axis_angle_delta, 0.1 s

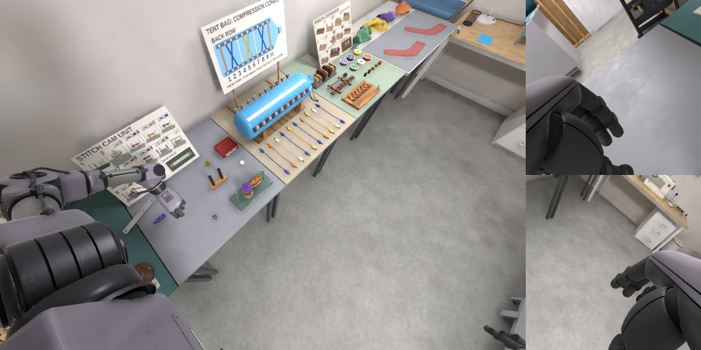R 455 -425 329, 0 0 -100, 100 0 0, 96, tips 15 -12 123, 26 105 124, 5 106 125, -16 106 122, -40 102 103. L 121 513 57, 0 0 -100, -1 100 0, 30, tips 15 -24 124, 22 -69 125, 5 -69 125, -11 -41 66, -27 -38 60. Base. Head 45 62. Camera 205 45 916, 33 33 -88, 71 -71 0

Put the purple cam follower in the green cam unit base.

right position: 0.0 0.0 0.0
left position: -2.8 2.0 -0.5; rotation: 0.22 0.96 -0.19 0.2; gripper: 2.9; thumb: 0.0 0.1 0.0; index: 0.0 0.1 0.0; middle: 0.0 0.0 0.0; ring: 0.0 0.0 0.0; little: 0.0 0.0 0.0
base: 0.0 0.0 0.0
head: 0.1 -0.2
